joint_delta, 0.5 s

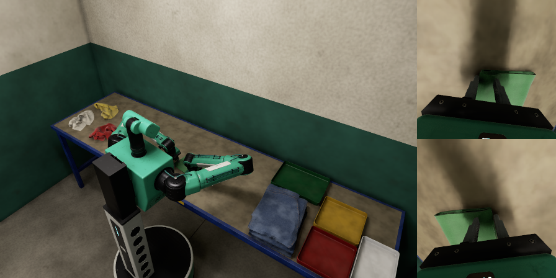R joints 89 25 -113 129 59 -78 24, 414 -64 32, 25 -1 -97, -97 6 -25, 34. L joints 73 45 -97 134 53 -84 -2, 425 150 33, 25 -1 -97, 97 -6 25, 34. Torso joints 607. Base. Camera -557 -1011 1470, 59 51 -63, 66 -76 0

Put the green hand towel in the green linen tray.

R493499495496491503501500 L493499496494490506499500 B500500500
